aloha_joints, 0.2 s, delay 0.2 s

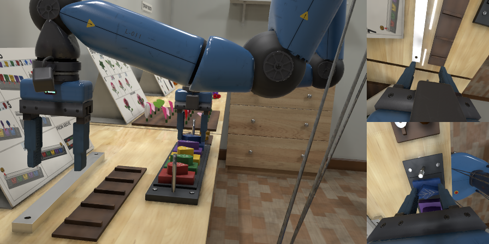R joints 2 -12 113 0 -101 -92, 359 -226 773, 0 0 -100, -100 0 0, 51. L joints 6 15 93 0 -107 -94, 521 263 830, 0 0 -100, -100 -3 0, 62. Torso joints 669. Camera 264 846 1016, 11 -98 -19, -99 -12 5
[0.106, 0.258, 1.622, -0.002, -1.876, -1.645, 0.65, 0.040, -0.211, 1.977, 0.002, -1.767, -1.612, 0.54, 0.669]

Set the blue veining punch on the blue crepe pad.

[0.106, 0.258, 1.622, -0.002, -1.876, -1.645, 0.65, 0.039, -0.210, 1.978, 0.002, -1.769, -1.612, 0.70, 0.669]
